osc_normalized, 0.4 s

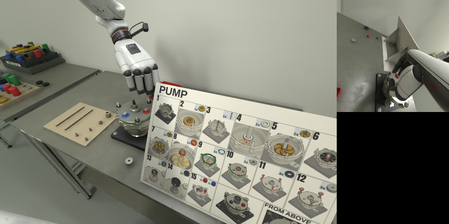R 598 -41 1012, -4 -4 -100, -68 -73 6, 11, tips 24 44 155, 25 90 156, 9 61 105, -14 57 94, -30 55 85. Camera 136 -216 1321, 76 17 -63, 18 -98 -5

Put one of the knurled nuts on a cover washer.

[0.263, -0.243, 0.026, -0.002, -0.004, 0.293, 0.79, -0.001, -0.011, 0.000, 0.002, 0.013, 0.001, 0.000, 0.000, 0.000, 0.000, 0.000, 0.000, 0.000, 0.000, 0.000]
